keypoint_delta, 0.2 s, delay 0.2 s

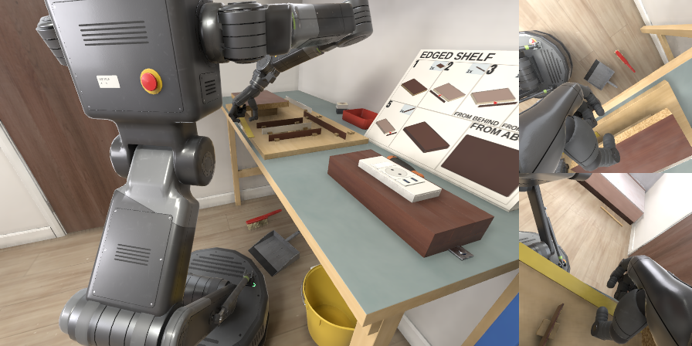R -66 270 881, 0 100 0, -98 0 -20, 19, tips 17 24 106, 17 71 107, 6 44 74, -10 40 66, -22 39 60. L -226 167 1094, 87 38 32, 36 -93 11, 17, tips 17 -24 106, 17 -70 108, 7 -43 74, -10 -41 66, -22 -39 60. Base. Camera 1147, -1 49 87, 100 3 0

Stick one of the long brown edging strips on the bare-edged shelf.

R500508500504500501496500499t500500500i500500500m500500500r500500500l500500500 L500500500502496500499505499t500500500i500500500m500500500r500500500l500500499 B500500500
